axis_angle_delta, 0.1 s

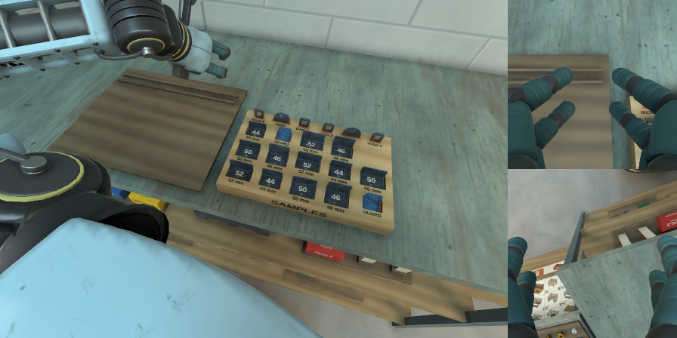R 332 -371 186, 0 0 -100, 0 100 0, 112, tips 19 -66 131, 19 66 131, -19 66 131, -19 -66 131. L 433 394 167, 68 23 -70, 33 -95 1, 34, tips 18 25 131, 19 -25 131, -19 -25 131, -19 25 131. Base. Head 36 56. Camera 109 42 464, 45 33 -83, 59 -81 0

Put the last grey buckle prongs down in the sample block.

done
